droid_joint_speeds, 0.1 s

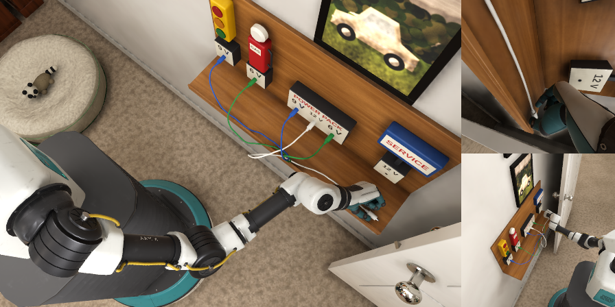R joints 24 26 65 -16 -45 -9, 550 -575 13, 0 -72 -69, 100 0 0, 13, tips 15 27 125, 15 67 126, 7 44 74, -10 40 66, -21 39 59. Torso joints 349. Base. Camera 201 -484 1105, 18 27 -95, 69 -72 -7

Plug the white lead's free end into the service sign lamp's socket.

[0.00, 0.00, 0.00, 0.00, 0.00, 0.00, 0.87, 0.000, 0.000, 0.000, 0.000, -0.015, 0.002, 0.000, 0.000, 0.000, 0.000, 0.000, 0.000, 0.000, 0.000, 0.000, 0.000, 0.000, 0.000, 0.00]
